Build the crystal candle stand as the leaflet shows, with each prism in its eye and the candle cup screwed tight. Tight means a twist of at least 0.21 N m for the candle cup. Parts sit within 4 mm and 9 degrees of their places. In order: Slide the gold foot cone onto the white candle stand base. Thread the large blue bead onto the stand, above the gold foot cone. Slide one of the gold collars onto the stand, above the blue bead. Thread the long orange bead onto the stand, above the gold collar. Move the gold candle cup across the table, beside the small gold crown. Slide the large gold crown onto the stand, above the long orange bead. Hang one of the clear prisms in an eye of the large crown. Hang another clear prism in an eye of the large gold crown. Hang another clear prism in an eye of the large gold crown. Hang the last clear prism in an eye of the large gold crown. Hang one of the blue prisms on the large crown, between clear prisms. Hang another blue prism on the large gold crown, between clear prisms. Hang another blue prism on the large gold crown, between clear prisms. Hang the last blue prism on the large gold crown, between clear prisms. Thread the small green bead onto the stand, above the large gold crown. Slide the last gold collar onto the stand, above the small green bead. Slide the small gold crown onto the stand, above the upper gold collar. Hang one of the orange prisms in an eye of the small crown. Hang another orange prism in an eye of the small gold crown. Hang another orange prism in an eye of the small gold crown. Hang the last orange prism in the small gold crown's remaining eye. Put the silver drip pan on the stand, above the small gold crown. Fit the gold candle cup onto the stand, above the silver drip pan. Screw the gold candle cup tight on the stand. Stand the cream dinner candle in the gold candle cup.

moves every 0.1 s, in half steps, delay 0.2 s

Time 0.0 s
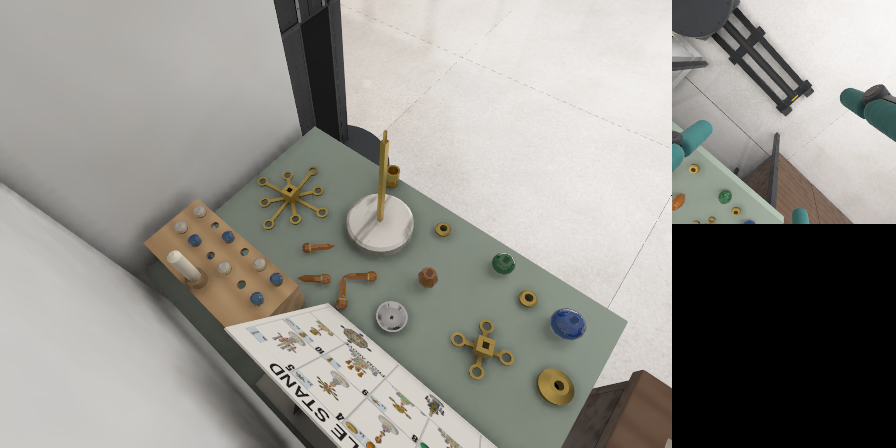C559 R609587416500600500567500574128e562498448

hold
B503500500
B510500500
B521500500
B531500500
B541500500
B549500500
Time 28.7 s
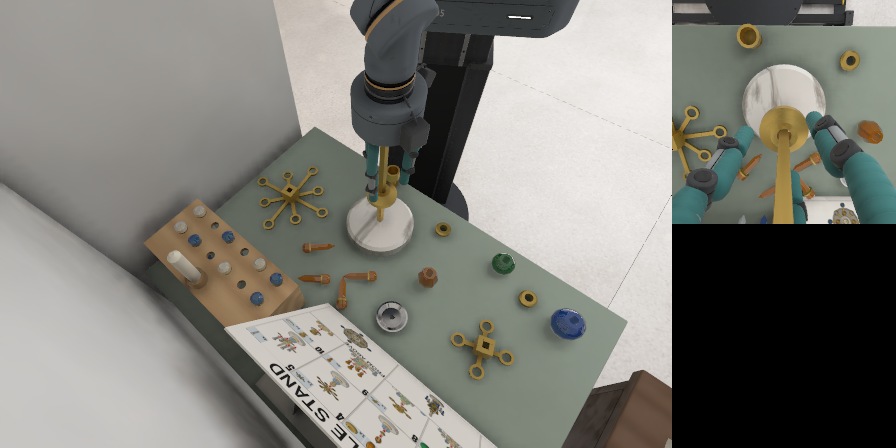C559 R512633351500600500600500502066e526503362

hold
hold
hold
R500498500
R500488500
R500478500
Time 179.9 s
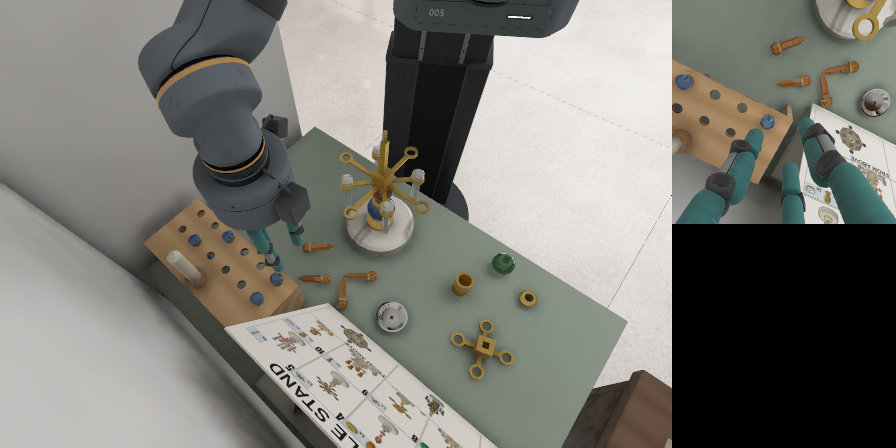C559 R468624313500600501588499548040e504520347

R488544500
R497544499
R500542500
R501536497
R502526499
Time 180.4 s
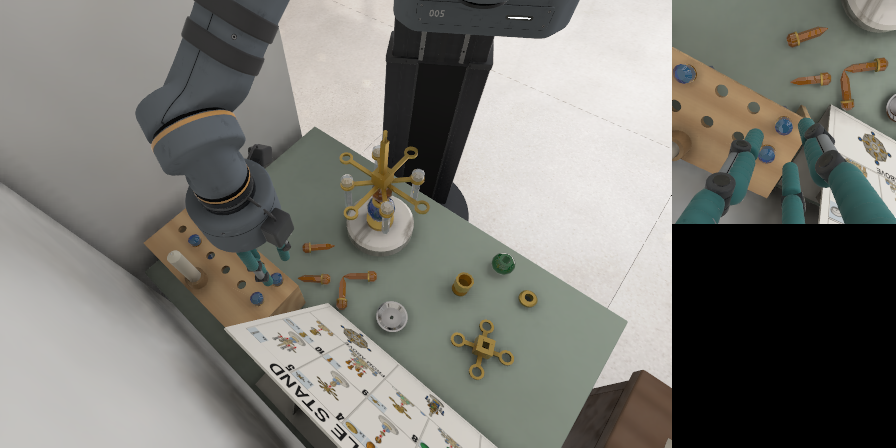C559 R464636313500600500587500550040e499528345

R502514499
hold
hold
hold
R498506501
R498510501
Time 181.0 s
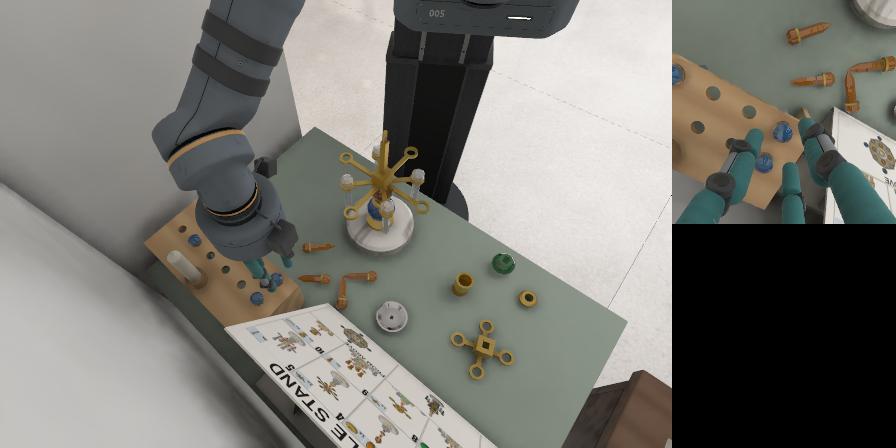C559 R464640313500600500587500550040e499530344

R500512500
R499514498
R500516500
R500516500
R500514500
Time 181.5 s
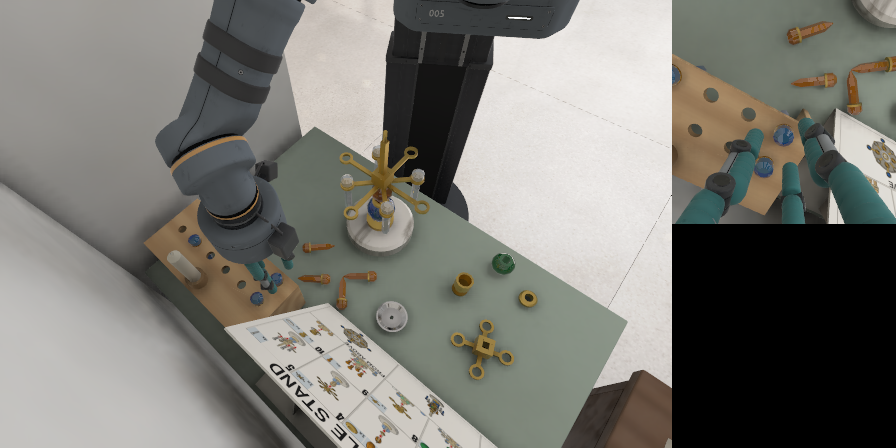C559 R464643313500600500587500550040e498532343

R499512498
R500514500
R500514500
R500514500
R499510498
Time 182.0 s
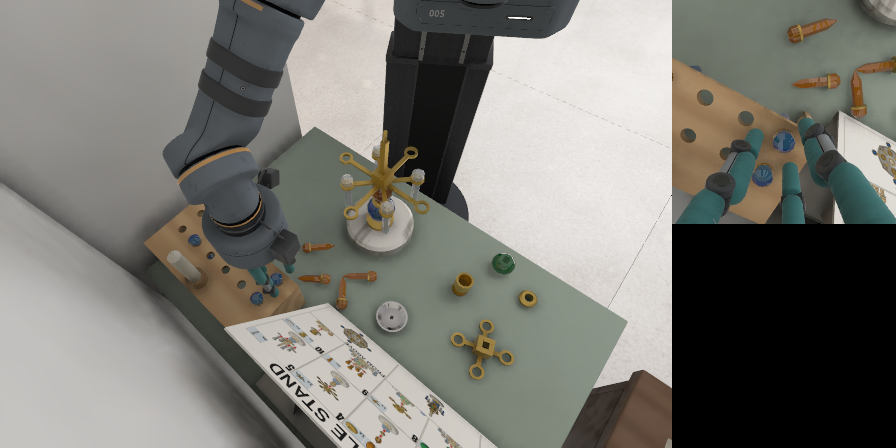C559 R464647313500600500587500550040e497535343

R500506500
hold
hold
hold
R500500500500500500477
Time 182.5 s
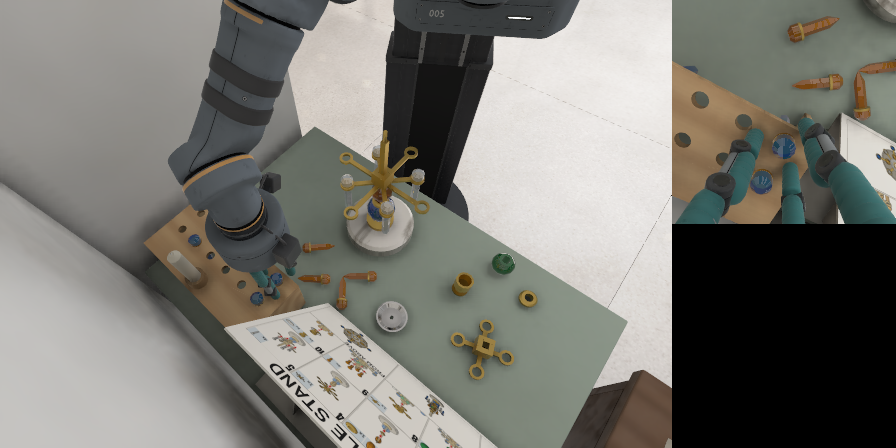C559 R464649313500600500587500550040e497536342

hold
hold
hold
hold
hold
hold
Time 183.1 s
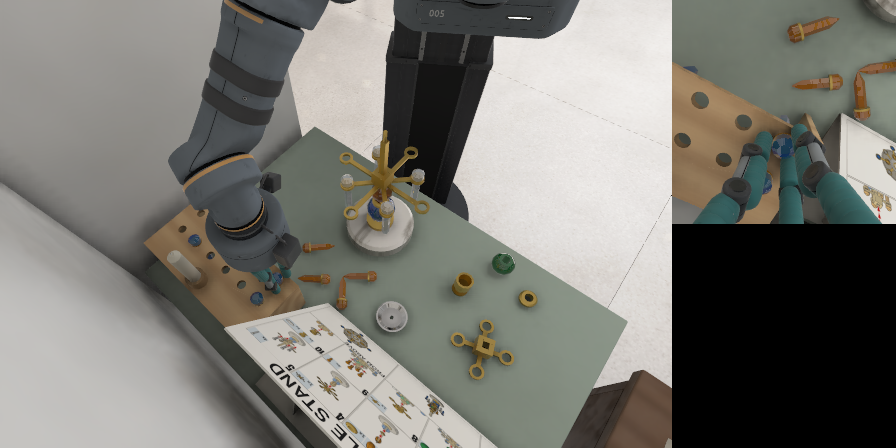C559 R464649313500600500587500550021e497536342

R500500500500500500495
hold
hold
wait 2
R500490500
R500480500
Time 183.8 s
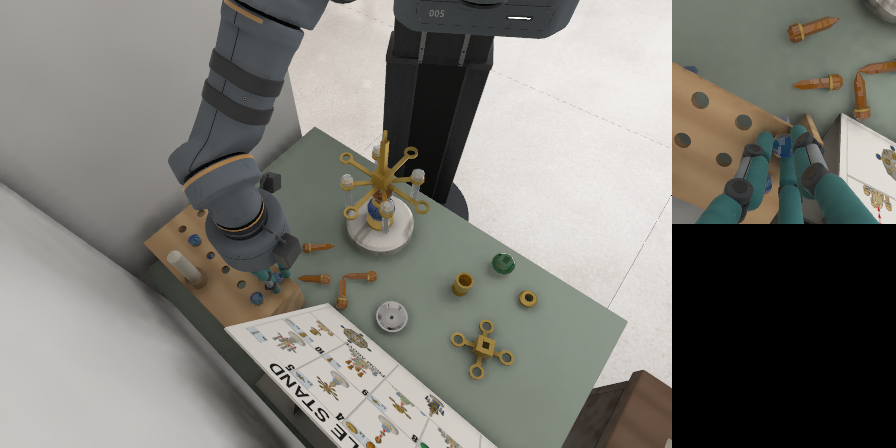C559 R464649313500600500587500550021e497536342

R500472500
R500470500
R500468500
R500466500
R501466502
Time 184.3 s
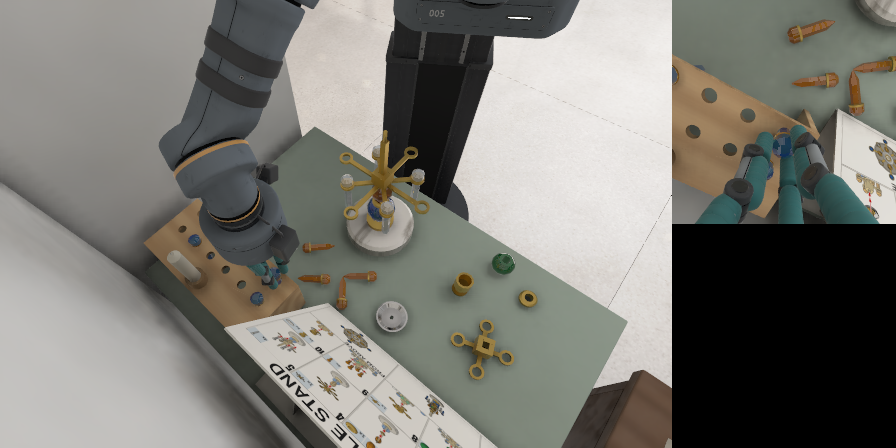C559 R464642313500600500587500550021e498531344

R501468502
R498468501
R500466500
R500466500
R500468500
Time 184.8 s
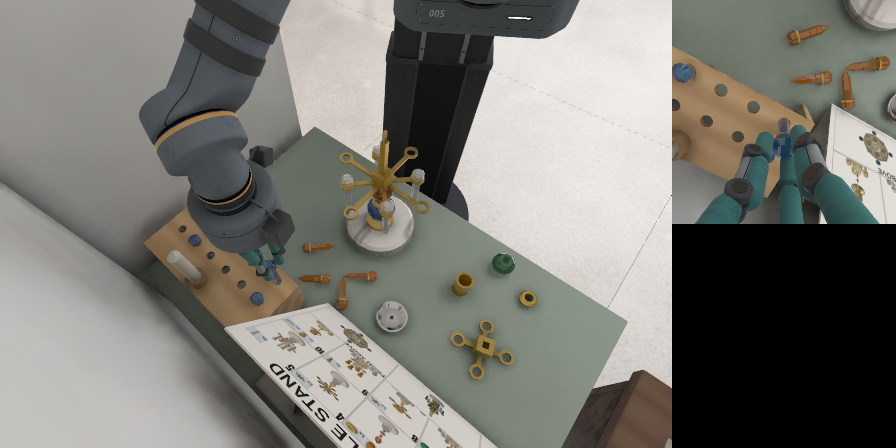C559 R464633313500600500587500550021e500525345

R500468500
R502466499
R508456498
R515446498
R523436496
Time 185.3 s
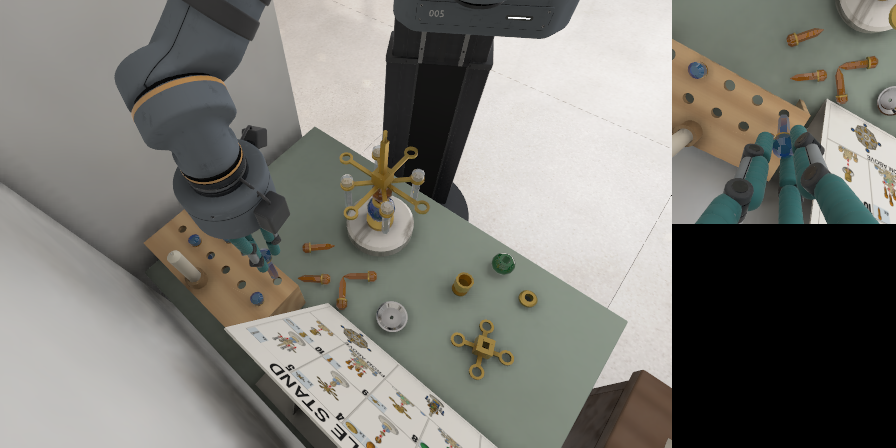C559 R465623312500600500587501550021e502519347

R527428495
R531428498
R537430504501502497500e539466514
R548444511501506497500e548468518
R560460518502510499500
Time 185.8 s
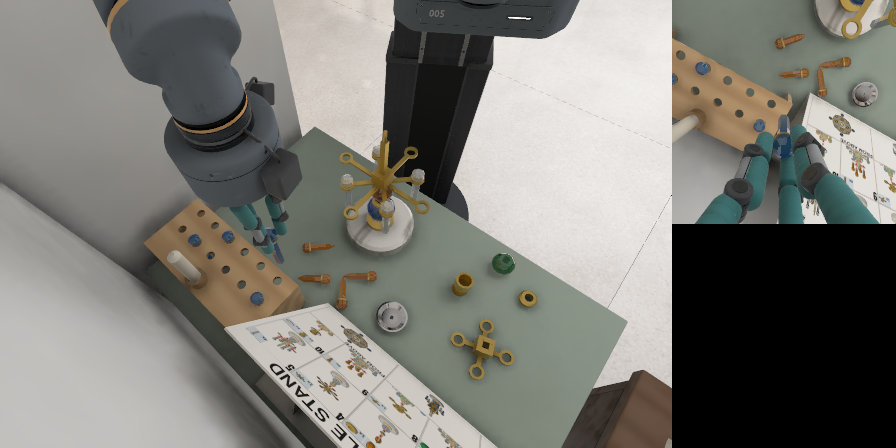C559 R472604312500600499587500549020e511508351

R569480527503512501500
R572492532502514499500
R573500534502514499500
R573500534502514499500
R571500535502514499500
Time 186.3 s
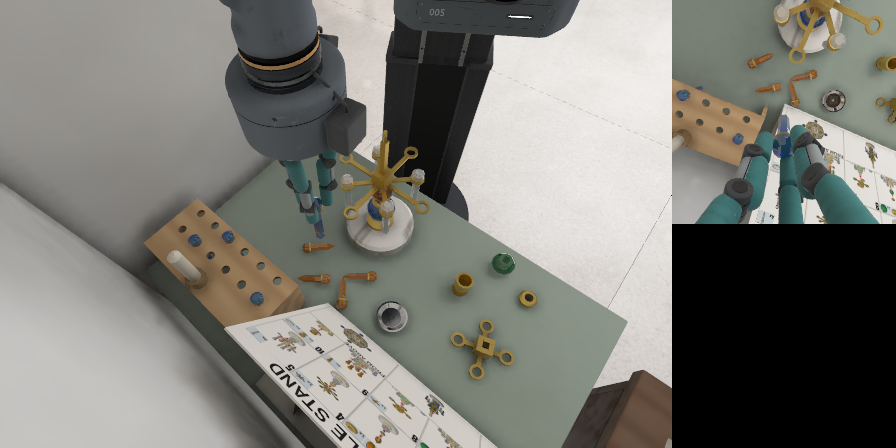C559 R490599319500600499592500539021e527499358

R571500535502514499500
R570500533502514499500
R570500533502516499500
R571500535502516499500
R571500535502514499500
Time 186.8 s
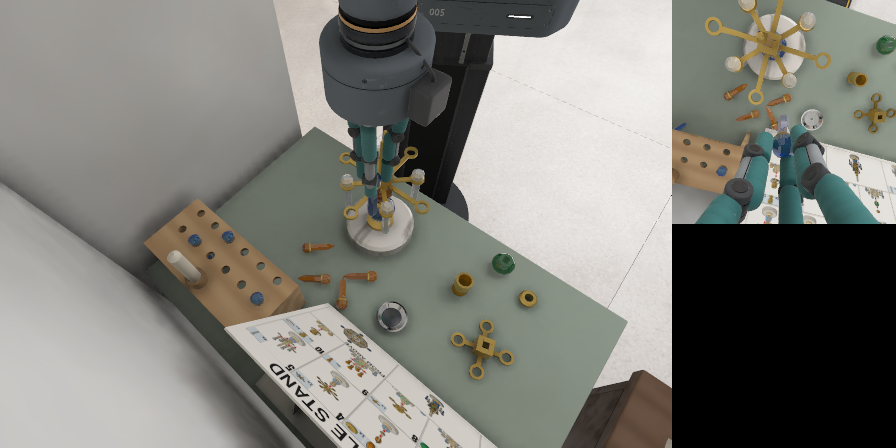C559 R510599328500600499597500526020e542493366

R570502533500512500500
R562506531500512500500
R543516521502510499500
R521524508
R507526500
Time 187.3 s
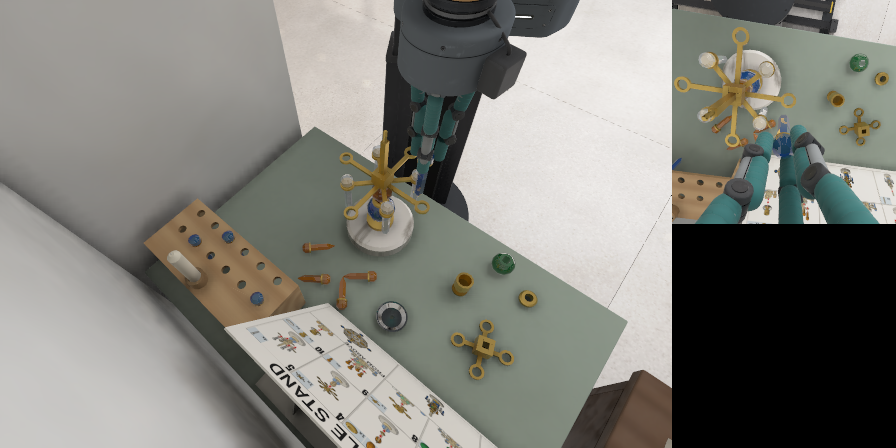C559 R526601336500600499599501514020e554490374

R502524499
R501520502
R501516502
hold
R500502500
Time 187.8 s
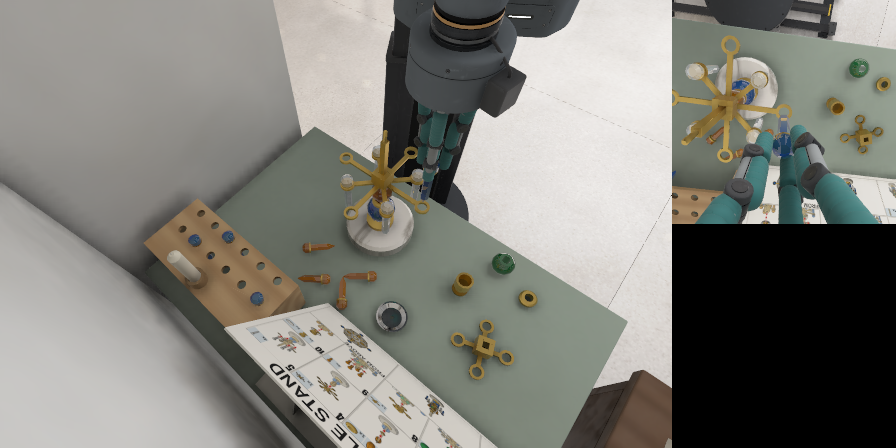C559 R528607337500600500599500514020e552492371

hold
hold
R500504500
R500510500
R500514500
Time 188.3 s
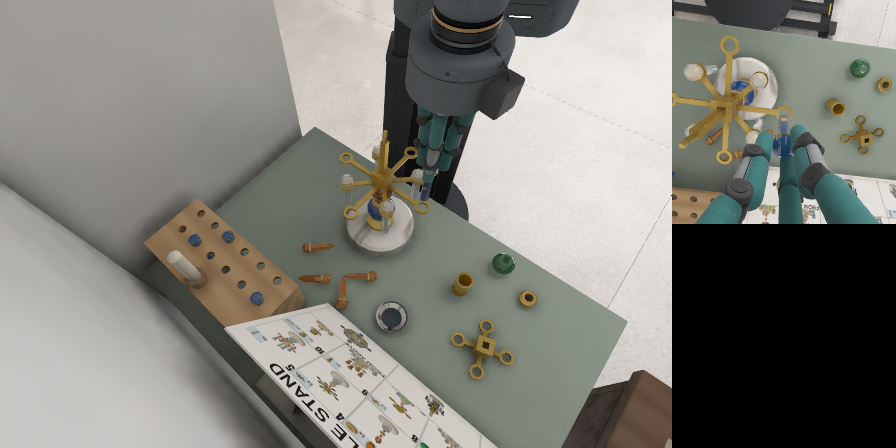C559 R528607337500600500599500514020e552492371

R500512500
R500512500
R500512500
R500512500
R500512500
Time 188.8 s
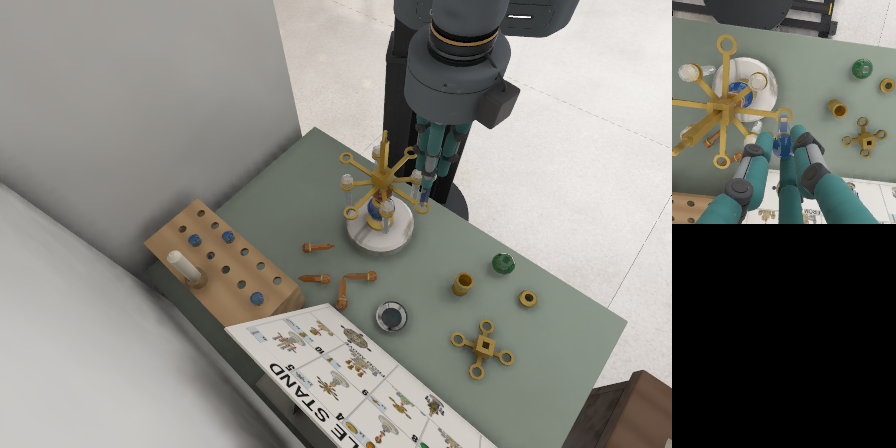C559 R528611337500600500599500514020e550493369

R500512500
R500512500
R498512501
R498512501
R500514500
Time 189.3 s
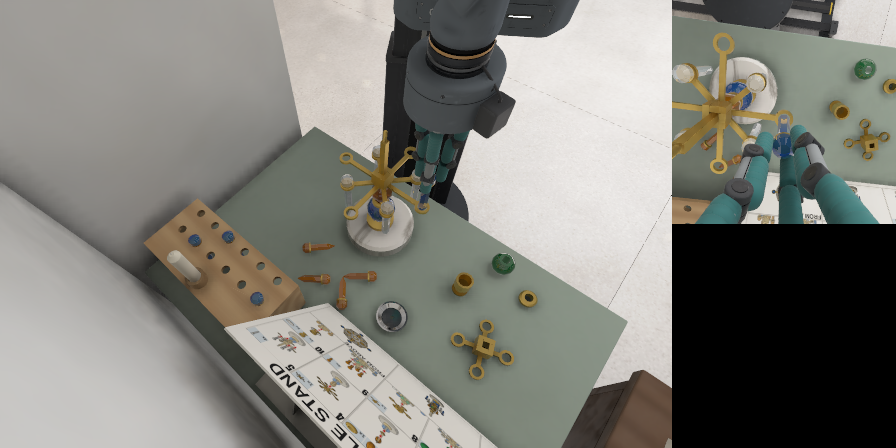C559 R527614337500600500599500514020e549495367

R500516500
R501518502
R500520500
R500522500
R500522500
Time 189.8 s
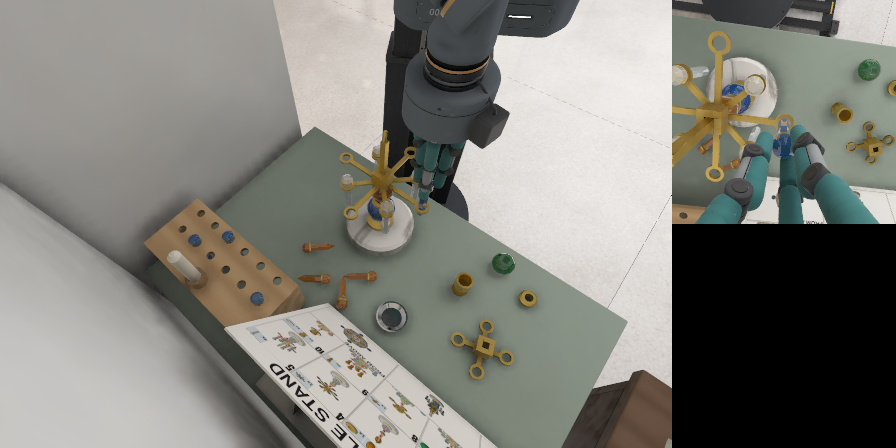C559 R528619337500600500599500514020e547497364

R500522500
R500520500
R500520500
R500520500
R500520500
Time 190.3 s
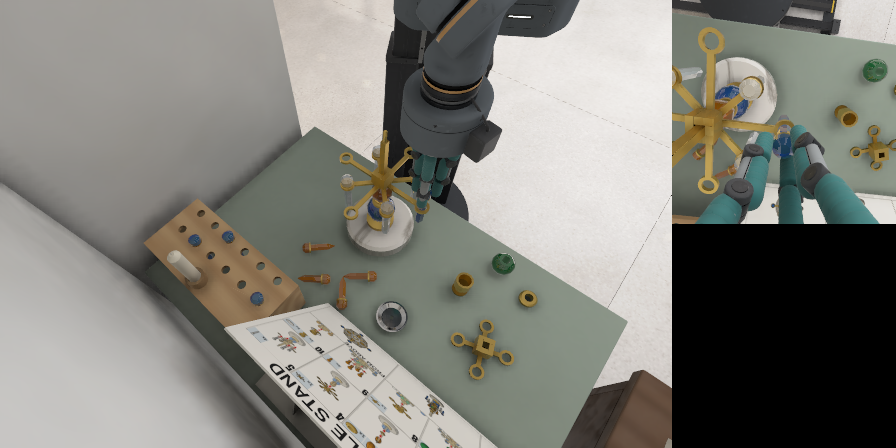C559 R527625337500600500599500514020e545500361

R502520499
R502516499
R500512500
R498510501e501510502
R498508501e501508502
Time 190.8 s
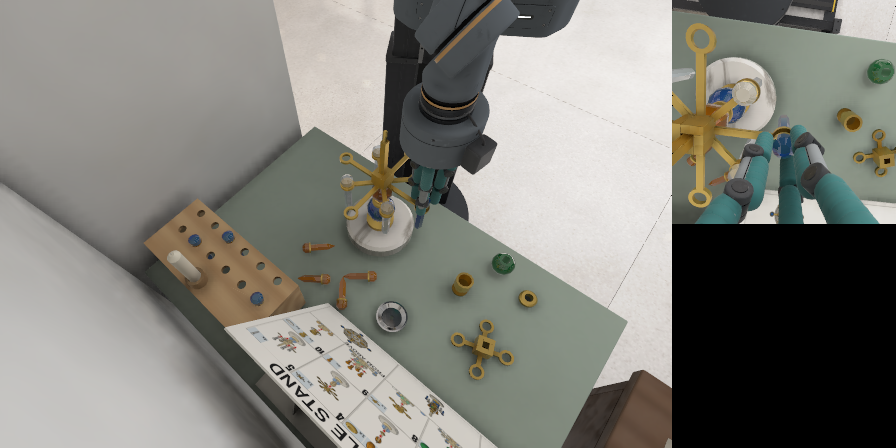C559 R528630337500600500599500514020e543503358

hold
R500500500
hold
hold
R500500500500500500519
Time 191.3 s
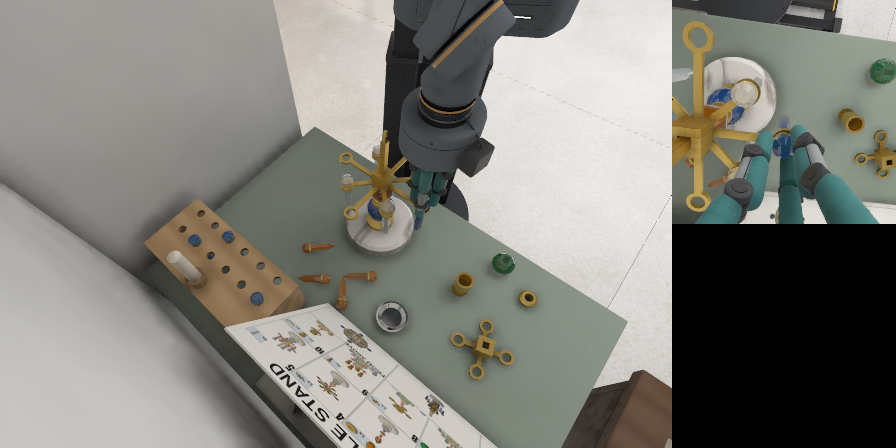C559 R527631337500600500599500514020e543504358

hold
hold
hold
hold
hold
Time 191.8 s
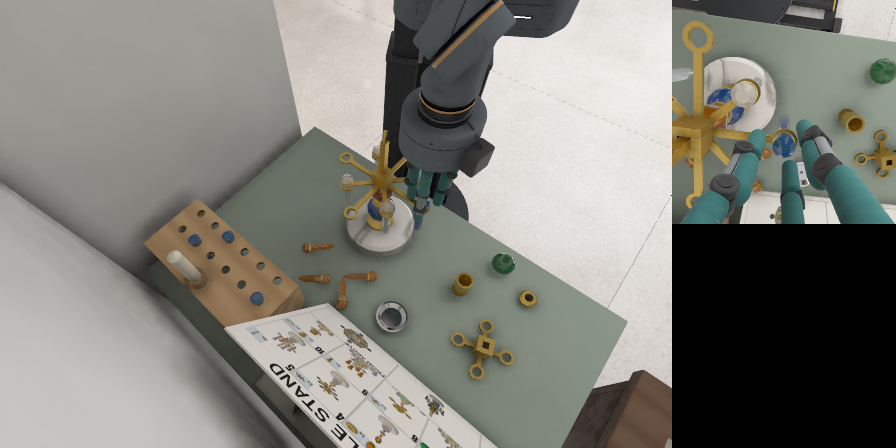C559 R527631337500600500599500514040e543504358

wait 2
R500490500
R500478500
R501466502
R500458500
R488452491
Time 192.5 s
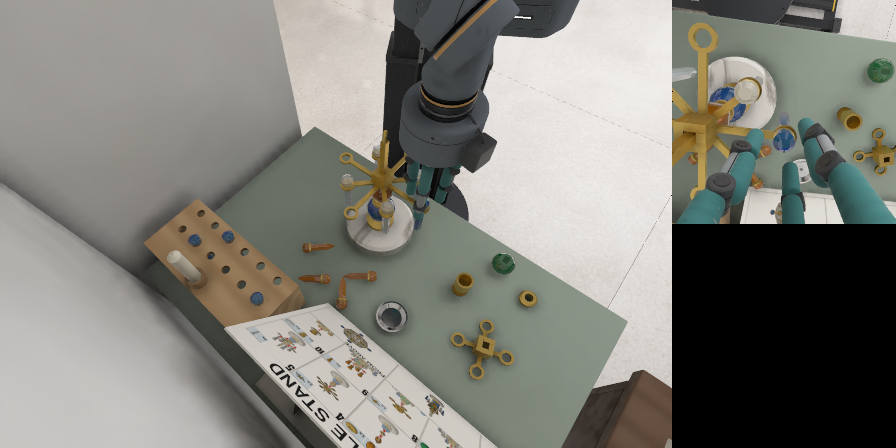C559 R527627337500600500599500514040e545501360

R474454480500498500500
R451470464502494499500
R432488447502492499500
R420498443500492500500
R417502446498492501500
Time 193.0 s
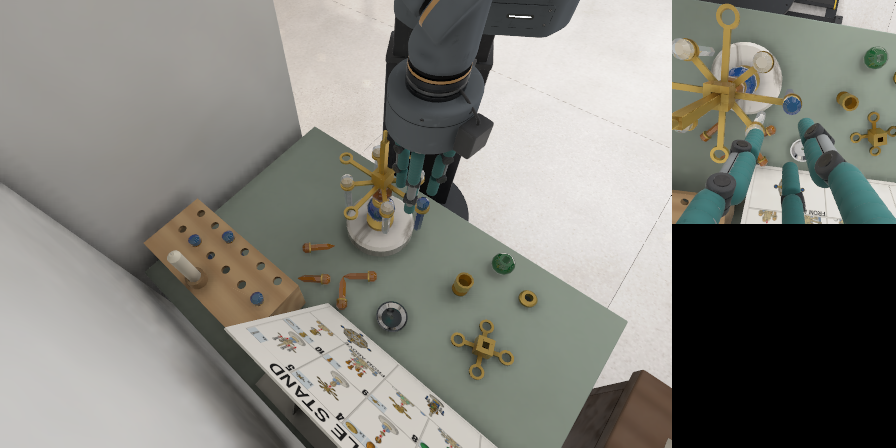C559 R518617330500600500598500517040e541499360

R418502455498494501500
R415506462498494501500
R413508467
R415510469498496501500
R416510471498494501500
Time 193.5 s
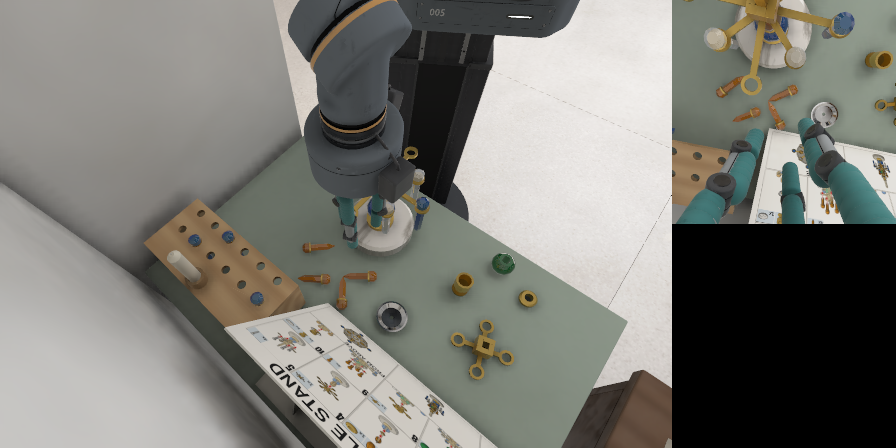C559 R495618318500600501597500523040e525507352

R418510472498494501500
R416510471498496501500
R415512469498496501500
R415512469497494499500
R420514471
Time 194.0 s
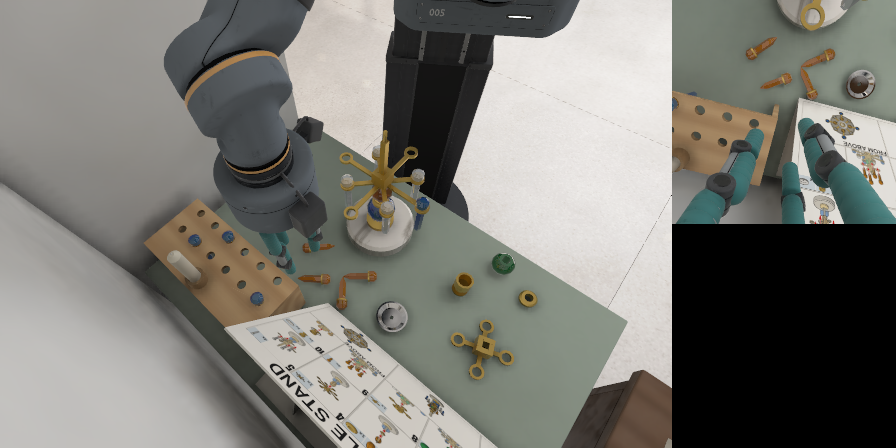C559 R473621310500600501596500528040e507517346

R433524477498496501500
R450538483
R472544488
R487546494
R496546498
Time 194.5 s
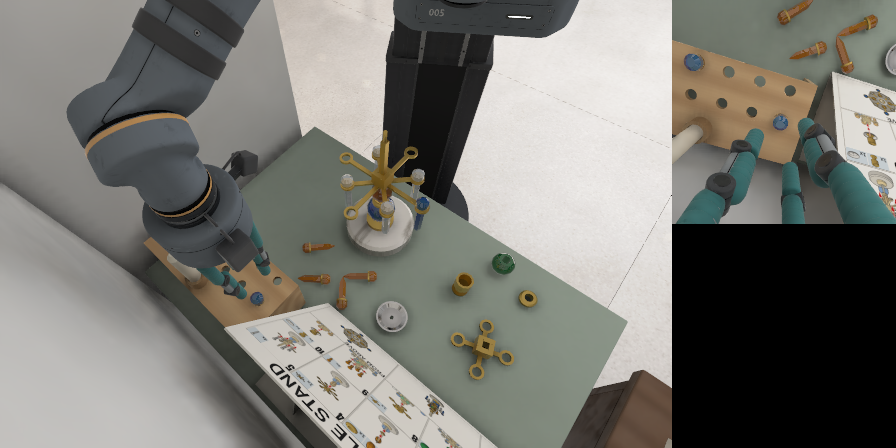C559 R457629305501600501595499530040e494530342

R500544500
R500536500e502524496
R500528500
R502516499
hold
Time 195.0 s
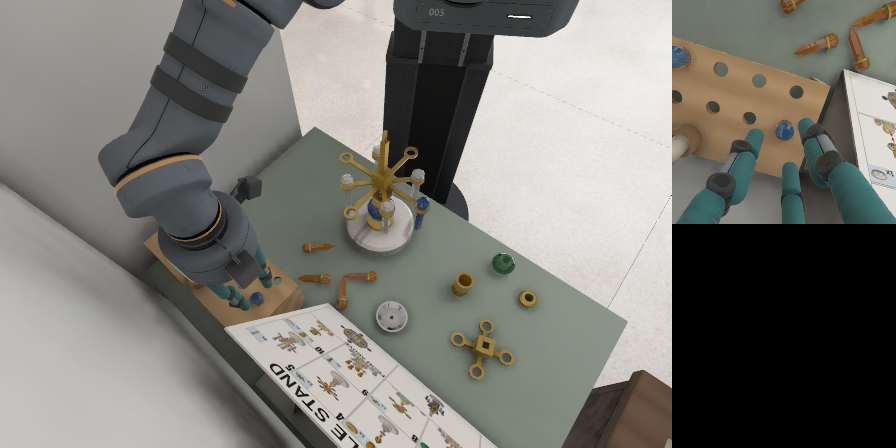C559 R456639304500600500595499530040e493537340

hold
hold
R500504500
R500510500
R499514498
R499514498
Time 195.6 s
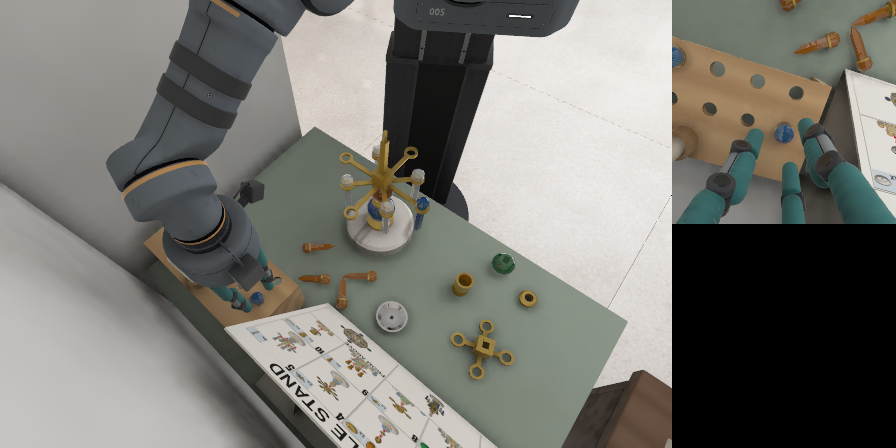C559 R456641304500600500595500530040e493538340

R499514498
R500514500
R500514500
R500514500
R500514500
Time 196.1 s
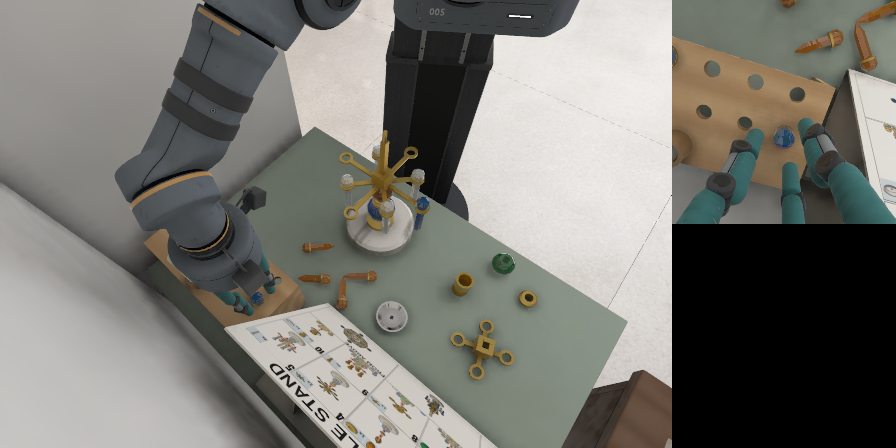C559 R456645304500600500595500531040e492541340

R500514500
R500514500
R498512501
R498506501
hold
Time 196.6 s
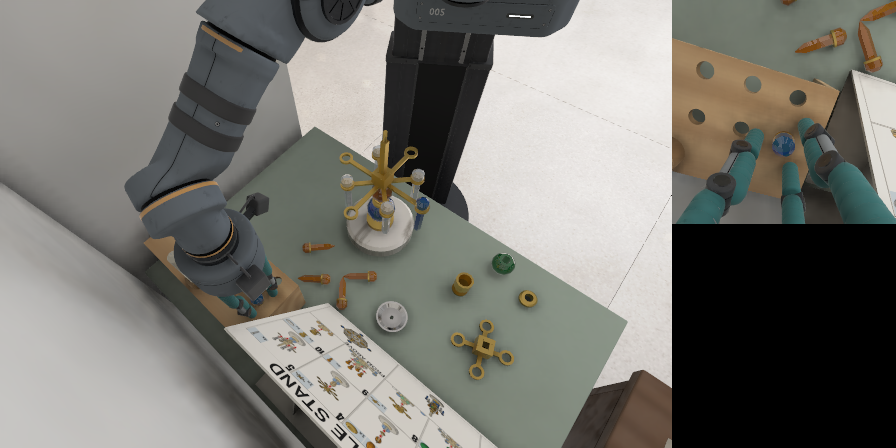C559 R457648304500600500595500530040e491543339

R500500500
R500500500500498500477
hold
R500500500
hold
hold
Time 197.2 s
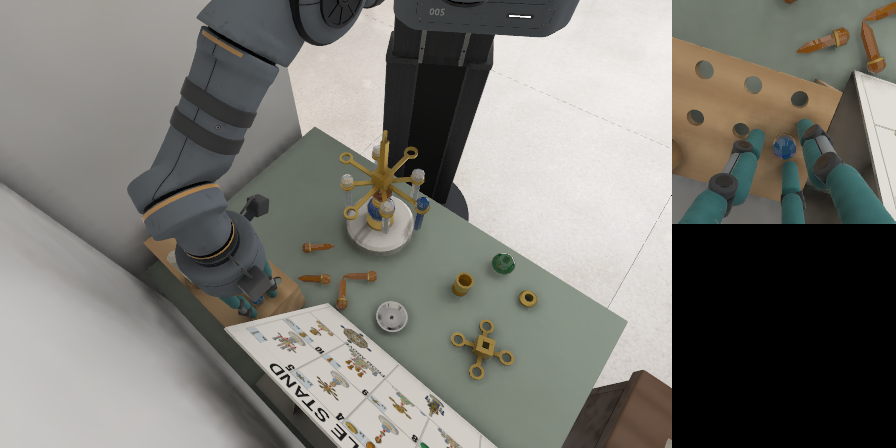C559 R456649304500600500595500531031e491543339

hold
hold
R500500500500500500495
hold
hold
hold
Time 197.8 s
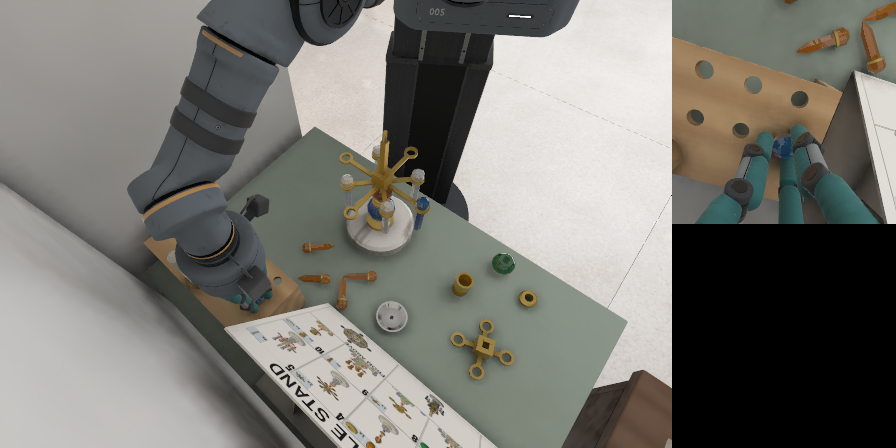C559 R456649304500600500595500531021e491543339

hold
R500490500
R500480500
R500472500
R502470499
R502466499
R502466499
R500466500
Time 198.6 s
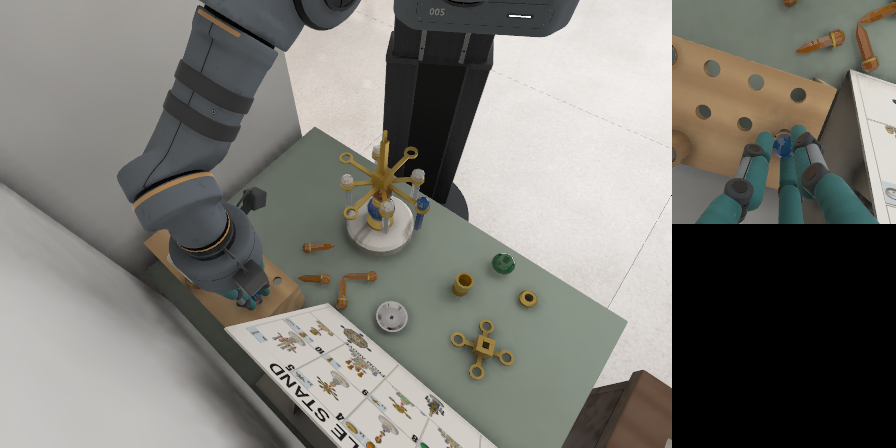C559 R456643304500600500595500531021e492538340

R500466500
R498466501
R500468500
R500468500
R500466500
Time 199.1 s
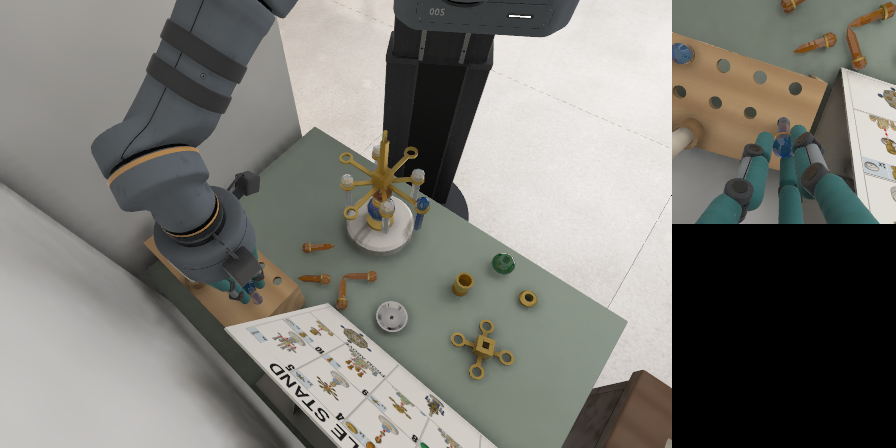C559 R456633304500600500595500531021e493532341

R500466500
R501464502
R505454501
R511442503
R515430505
